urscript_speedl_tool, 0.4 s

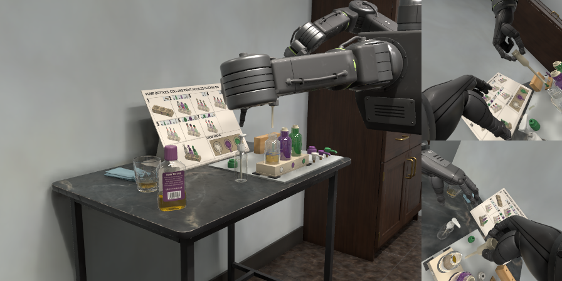R 194 133 1367, -4 100 7, -93 -6 37, 14, tips 13 26 105, 20 52 105, 5 52 105, -8 34 54, -18 33 48. L 83 177 1282, -7 77 64, 9 64 -76, 80, tips 13 7 104, 18 -86 105, 3 -85 106, -11 -86 103, -24 -86 87. Base. Camera 397, 0 20 98, 100 1 0

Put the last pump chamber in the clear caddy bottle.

speedl(in_tool([0.010, -0.004, 0.006, 0.01, -0.01, 0.01]), a=5) # right
rq_move(218) # right
set_thumb([0.000, 0.000, 0.000]) # right
set_index([0.000, 0.000, 0.000]) # right
set_middle([0.000, 0.000, 0.000]) # right
set_ring([0.000, 0.000, 0.000]) # right
set_little([0.000, 0.000, 0.000]) # right
speedl(in_tool([0.000, -0.001, 0.001, 0.00, 0.00, 0.00]), a=5) # left
rq_move(2) # left
set_thumb([0.000, 0.000, 0.000]) # left
set_index([0.000, 0.000, 0.000]) # left
set_middle([0.000, 0.000, 0.000]) # left
set_ring([0.000, 0.000, 0.000]) # left
set_little([0.000, 0.000, 0.000]) # left
set_base([0.000, 0.000, 0.000])
